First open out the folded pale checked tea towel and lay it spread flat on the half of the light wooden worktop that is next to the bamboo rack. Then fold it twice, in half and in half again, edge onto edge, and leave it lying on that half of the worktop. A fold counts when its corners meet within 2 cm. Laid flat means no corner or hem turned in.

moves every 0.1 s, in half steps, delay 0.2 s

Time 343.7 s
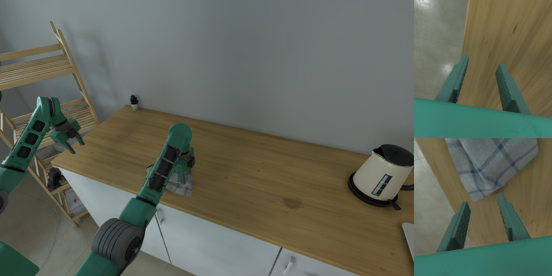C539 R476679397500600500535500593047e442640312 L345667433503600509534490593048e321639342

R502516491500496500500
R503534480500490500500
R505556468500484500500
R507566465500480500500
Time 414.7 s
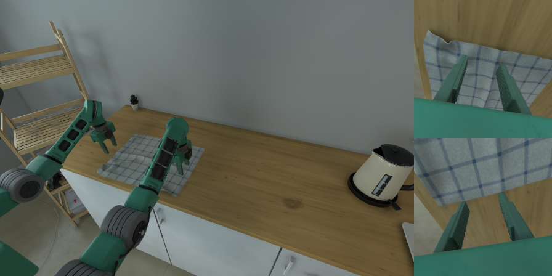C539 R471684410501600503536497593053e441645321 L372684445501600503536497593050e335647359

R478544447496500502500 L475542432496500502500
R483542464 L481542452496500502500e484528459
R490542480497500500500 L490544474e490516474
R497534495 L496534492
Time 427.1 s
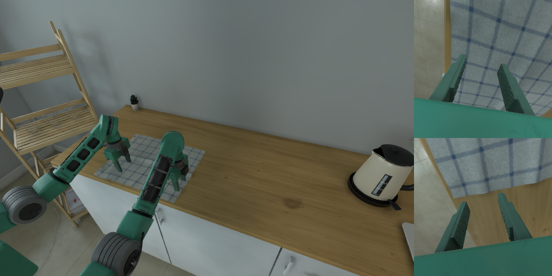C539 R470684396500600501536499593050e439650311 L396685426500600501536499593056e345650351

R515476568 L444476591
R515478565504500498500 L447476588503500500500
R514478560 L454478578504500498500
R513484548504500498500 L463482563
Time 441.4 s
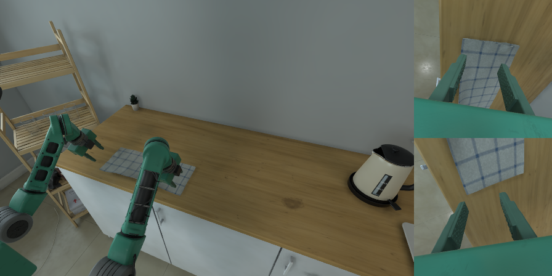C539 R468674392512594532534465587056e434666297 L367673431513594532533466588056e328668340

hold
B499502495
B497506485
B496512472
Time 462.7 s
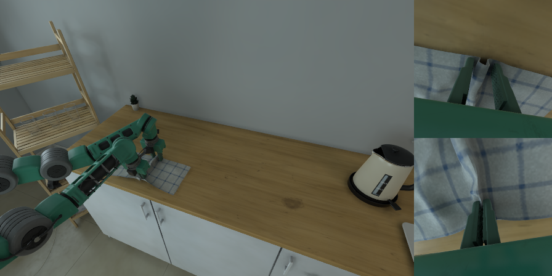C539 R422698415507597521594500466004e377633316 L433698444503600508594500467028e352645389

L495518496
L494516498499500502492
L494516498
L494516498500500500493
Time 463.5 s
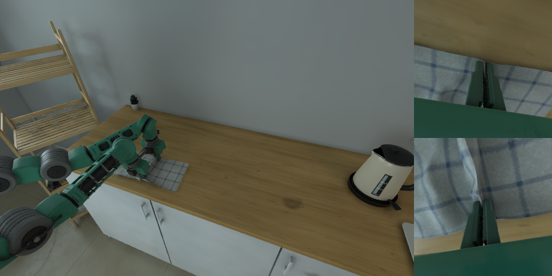C539 R422698415507597521594500467004e377633316 L434699444503600508594500467004e352645389

L491520498500500500500
L491520498500500500490
hold
hold
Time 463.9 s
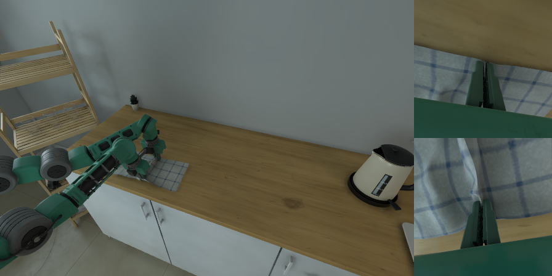C539 R422698415507597521594500466004e377633316 L434699444504600508594499467004e352646389

hold
hold
R495498486500500500500 L493498492
R495474481503502500500 L494474485502502501500
R497438475507502498500 L497440478504504501500
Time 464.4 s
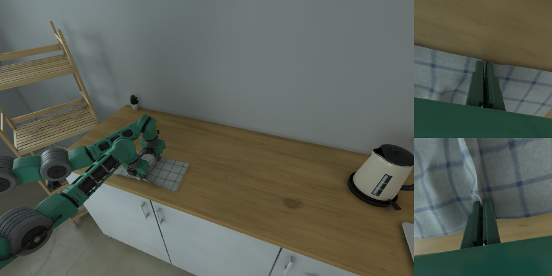C539 R422698415507597521594500467004e377635315 L434699444503600508594499467004e351646389

R501414476508504496500 L503414477506504499500
R503418477507504498500 L504416478504502498500
R502436481504502498500 L501434483
R500464487 L499462489
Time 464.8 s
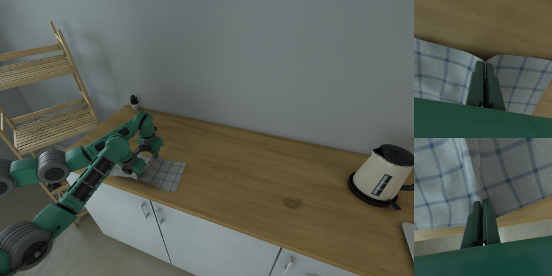C539 R421687411510596525594500465004e375644311 L433688440504599510594500465004e351645387

hold
L500500500500502500500
hold
R500500500
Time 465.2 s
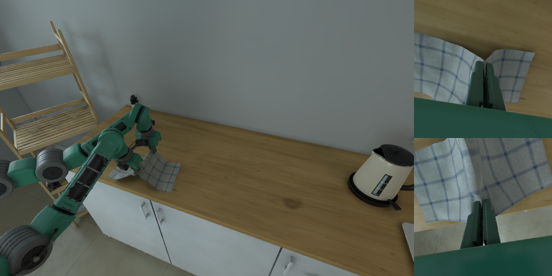C539 R422679408511596527593500464004e375645309 L433679438504599511593500464004e352643386

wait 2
L502500501
R500500500502502501500
hold
R500500500500500500500
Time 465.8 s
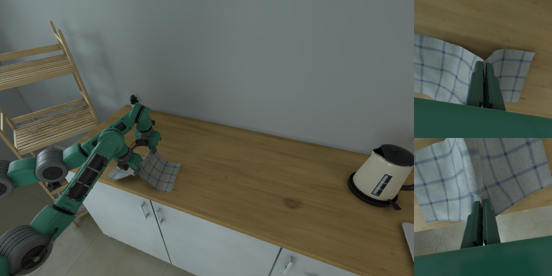C539 R422679408511596527593500464004e375645309 L433679438504599511593500464004e352643386

hold
hold
R510480497503500500500 L510480497503500500500
R521458493 L521456493504500498500
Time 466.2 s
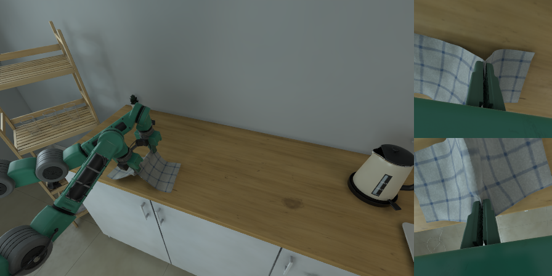C539 R422678408511596528593500464004e375645309 L433679438504599511593500464004e352643386

R531432489504500498500 L534430489504500498500
R538416487507500498500 L538418487504500498500
R541406486508500496500 L541406486507500498500
R545404485507502498500 L545404485507500498500
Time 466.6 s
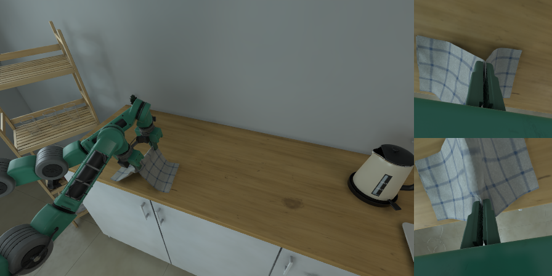C539 R426668406512595530593500464004e378642309 L438668436505599513593500464004e356634385

R556414480507502498500 L556414480507500498500
R567428476507500498500 L566430478508500496500
R565460475506500499500 L567458476
R561482477504500498500 L563482478504500498500
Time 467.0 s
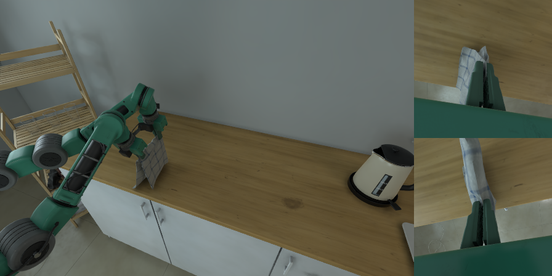C539 R437649403514592536593500464004e385633309 L448649433506598518593501464004e364617384

R549496483 L549494483502500497500
R535496487503500500500 L538496487
R522500492503500500500 L523502490
R511500496 L509500495501500498500
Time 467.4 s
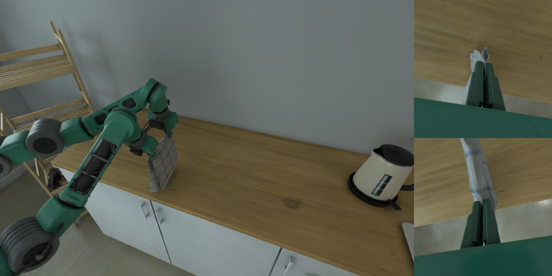C539 R449645398514591538593500464004e390631306 L460645428508598521593500464004e369600381

Le501492496
hold
hold
R500500500
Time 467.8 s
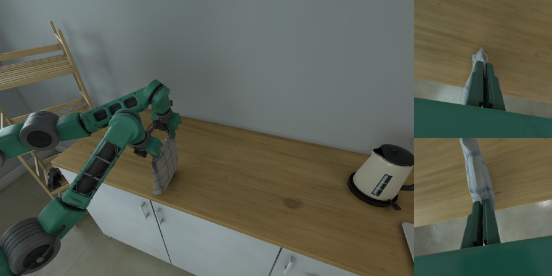C539 R451645397515591539593500464004e391631306 L462646427508597521593500464004e369596380

hold
hold
hold
hold
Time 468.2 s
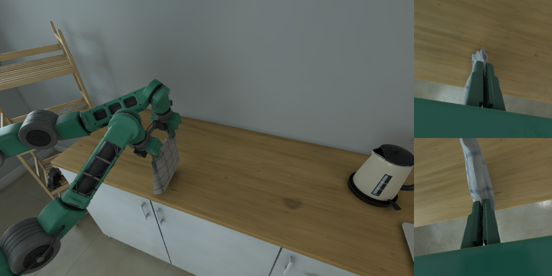C539 R451645397515591539593500464004e391631306 L462645427508597521593500464004e369596381

hold
hold
hold
hold
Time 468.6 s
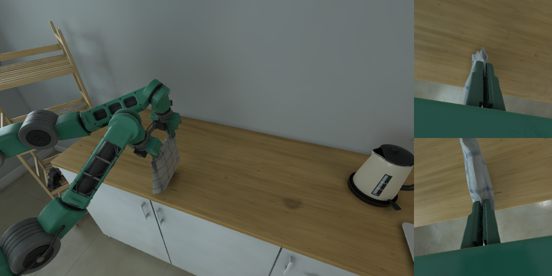C539 R451645397515591539593500464004e391631306 L462645427508597521593500464004e369596381

hold
hold
hold
hold
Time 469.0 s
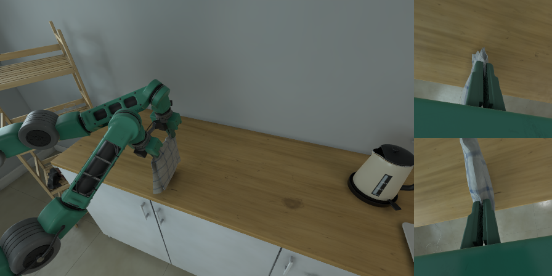C539 R451645397515591539593500464004e391631306 L462645427508597521593500464004e369596381

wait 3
R500504500 L503504500
R501508498 L503512500e500522503
R501514498 L501520498e506530502
R503518500 L500526497497500500500e504526501
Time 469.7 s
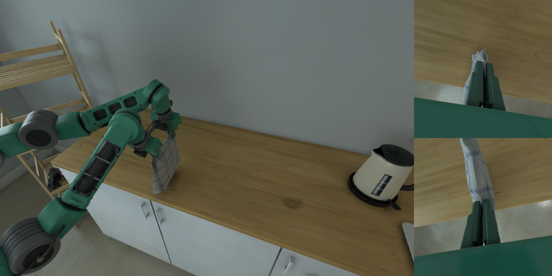C539 R451645397515591539593500464004e390631306 L462646427508597521593500464004e369598381

R503522500 L501526498e503514500
R501520498 L502526501e503504502
R498522499497502500500 L499528502e500510503
R496520502e494502498 L498526503500500500500e503524502
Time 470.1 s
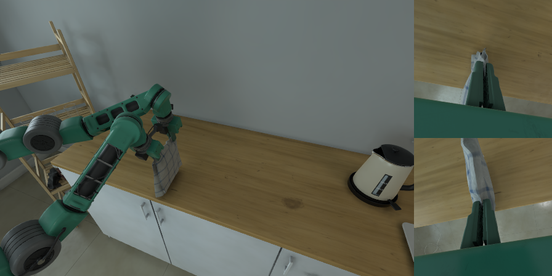C539 R451649397515591539593500464004e390634305 L462651427508598520593500464004e370602381

R492520504e492498497 L495522506499500502500e502538504
R489520504499500502500e491506498 L492520507e502548504
R489526504 L491524505e498552506
R489520501 L489522501
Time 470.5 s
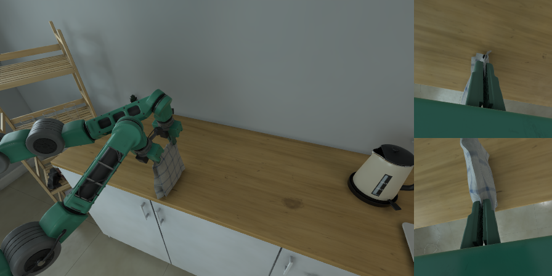C539 R450653397515591538593500464004e389635305 L462656427507598519593500464004e370606381

R493510502498500499500 L493508502498500499500
R496508502 L496508502
hold
R500502500
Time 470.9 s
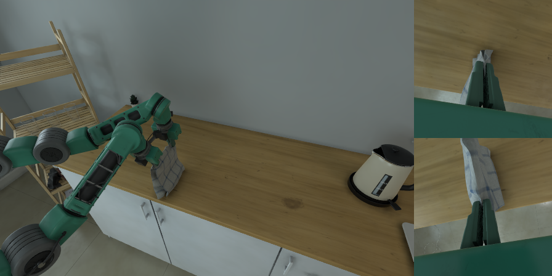C539 R448657398514592537593500464004e388637305 L460660428507598519593500464004e369615382

hold
hold
hold
hold
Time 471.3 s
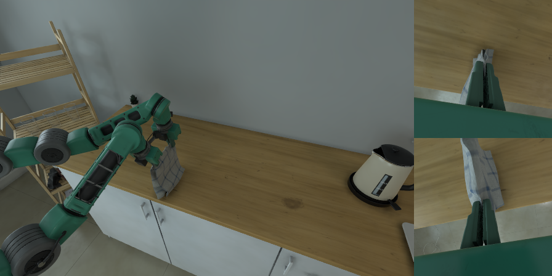C539 R448658398514592536593500464004e388637305 L460660428507598518593500464004e369616382

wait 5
Le498470499
Le498470499
R500492500 L500490503
R499480502502500501500 L499480504
R499468504 L501466506503500500500
R498462506 L498460506
R498456506501500498500 L498452506503500500500
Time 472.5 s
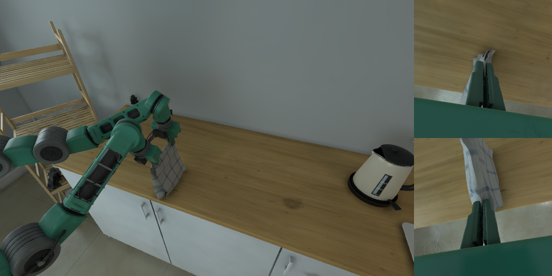C539 R448654399514592537593500464004e388635306 L460656429507598519593500464004e369613382

R498456509503500500500 L498448509
R497454508503500500500 L498448509503500500500e490420497
R495456509503500500500e502484504 L497448510e488418499
R488464519504500498500e494476511 L486460517502500497500e489456504
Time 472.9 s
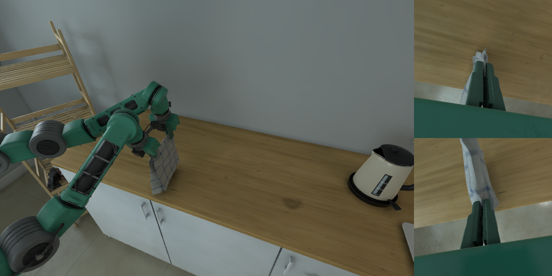C539 R448646400514591538593500464004e389631307 L459647430507598520593500464004e369608383

R479478530 L478470528504500498500
R471492531 L471490531
R467504525503500500500 L470504525
R465516513 L465522513
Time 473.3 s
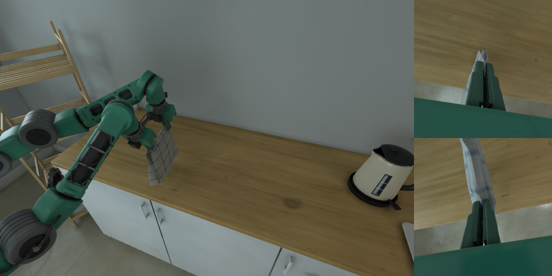C539 R445640405515591540593500464004e388626309 L456639434509597523593500464004e366598383

R460522502500500500500 L460530502497498500500
R458524495497502500500 L457532497
R457524497 L457528497496500502500
R459524501496500502500 L457528500
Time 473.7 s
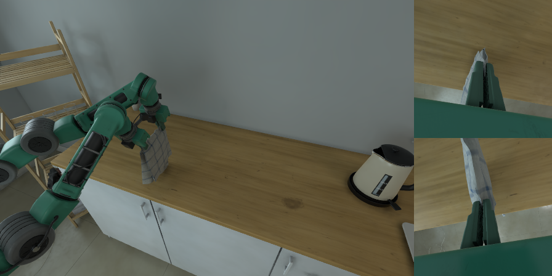C539 R436644407515590540593500464004e383631310 L447644437509597522593499464004e360609384

R459522504 L458528502496500502500
R465518506 L464526504
R469516507e489510501 L471522508498500503500e485530503
R478510506e489512501 L479516507e498514503
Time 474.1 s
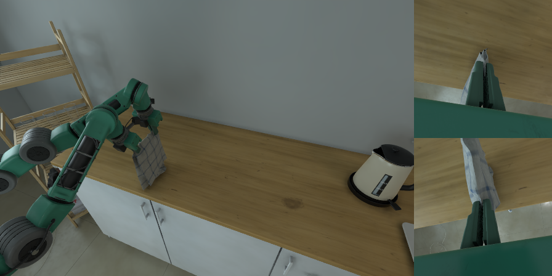C539 R427648407515591538593500464004e379636310 L439650437508598520593500464004e354618383

R486506505e496506502 L486510505e492514501
R492506501 L492504501
hold
R500500500
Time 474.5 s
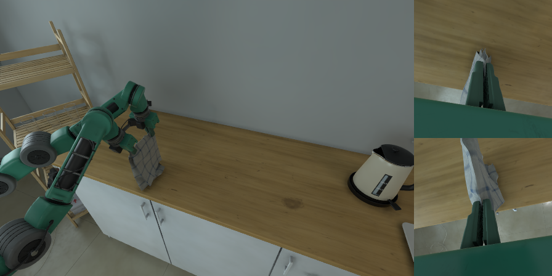C539 R424650408515591538593500464004e377638310 L435652438507598519593500464004e352621384

L502500501
hold
hold
hold
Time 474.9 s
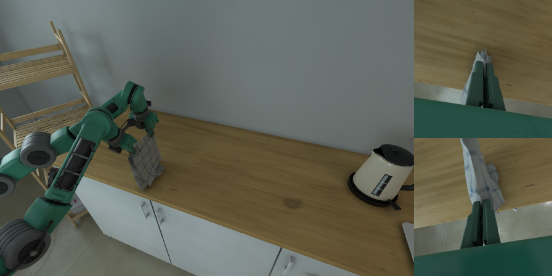C539 R424650408515591538593500464004e377638310 L435652438507598519593501464004e352621384

hold
hold
hold
hold
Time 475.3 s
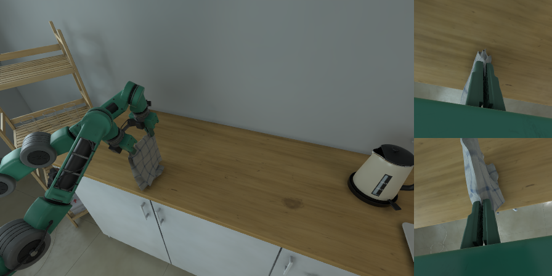C539 R424650408515591538593500464004e377638310 L435652438507598519593501464004e352621384

hold
hold
hold
R501500493 L503500492
